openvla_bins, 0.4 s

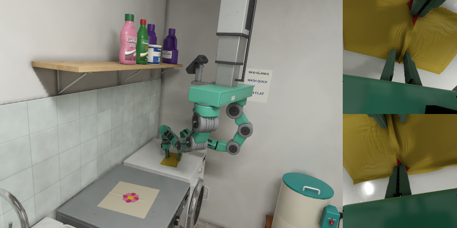R 55 390 1876, -25 93 28, 20 -23 95, 3. L -30 371 1901, 9 97 21, -21 23 -95, 21. Base. Camera 841, 8 -96 -25

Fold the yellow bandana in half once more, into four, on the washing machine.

128 128 128 128 128 128 11 128 133 130 129 128 128 27 128 128 128
